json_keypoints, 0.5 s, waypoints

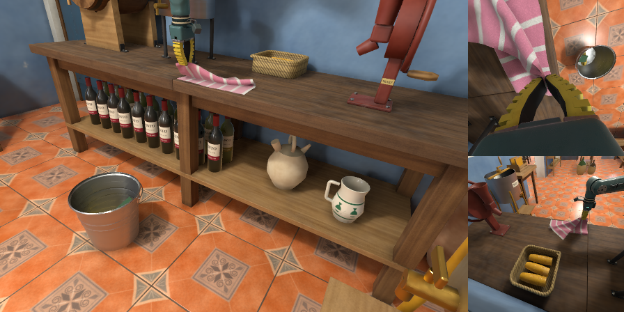R 96 59 765, -5 9 -99, 53 -84 -10, 1. Base. Camera 1064 -292 980, -73 45 -51, 49 87 7
{"arm": {"points": [102.7, 48.5, 884.8, 90.9, 68.0, 766.5, 101.7, 50.6, 764.4]}, "base": [0.0, 0.0, 0.000]}

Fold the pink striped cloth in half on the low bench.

{"arm": {"points": [111.0, 32.7, 856.1, 95.1, 58.3, 739.4, 105.9, 40.5, 736.0]}}
